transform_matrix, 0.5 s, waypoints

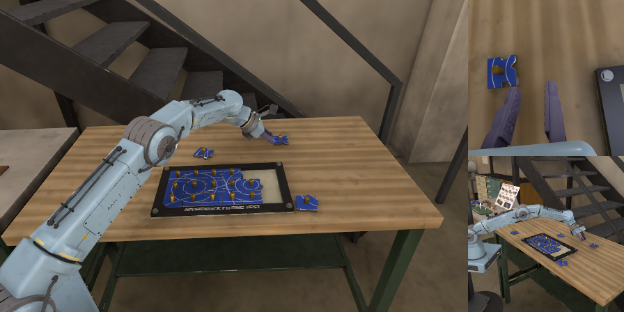R 846 109 63, 59 -42 -69, -60 -80 -2, 30. Base. Camera 178 -485 594, 54 63 -56, 75 -66 -3
matrix: 0.542 -0.600 0.588 0.846 -0.425 -0.799 -0.425 0.109 0.725 -0.020 -0.688 0.063; gripper: 0.030
base: 0.000 0.000 0.000

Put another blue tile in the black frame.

matrix: 0.502 -0.081 0.861 0.899 -0.072 -0.996 -0.051 0.131 0.862 -0.036 -0.506 0.047
